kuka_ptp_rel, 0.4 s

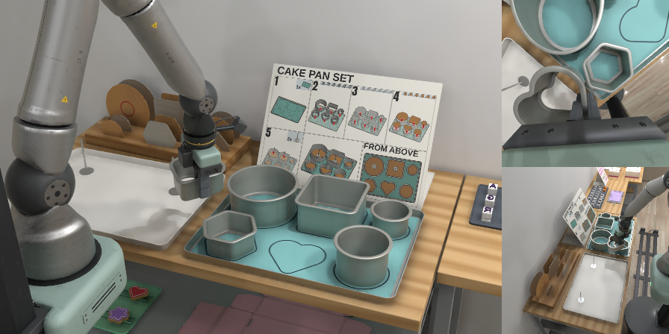R joints 23 17 -5 135 12 27 4, 359 -148 966, 5 6 -100, -68 -73 -7, 7. Torso joints 588. Base. Camera -776 -733 1736, 81 33 -49, 37 -93 -3

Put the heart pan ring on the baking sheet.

PTP_REL {A1 10.61, A2 4.06, A3 -1.51, A4 -6.75, A5 0.84, A6 4.01, A7 -12.44}
GRIP(0.0)
